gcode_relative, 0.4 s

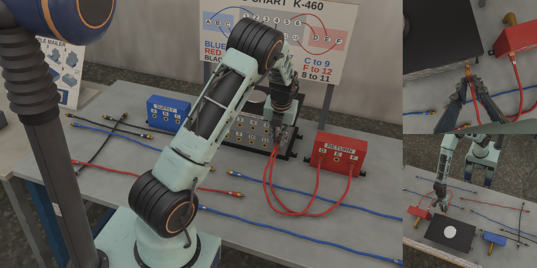R 618 -130 980, 27 0 -96, 0 -100 0, 18. Base. Camera -427 -262 1782, 74 29 -61, 37 -93 0

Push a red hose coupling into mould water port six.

G91 G1 X6.7 Y0.2 Z-0.2 A0.0 B0.0 C0.0 S0.0
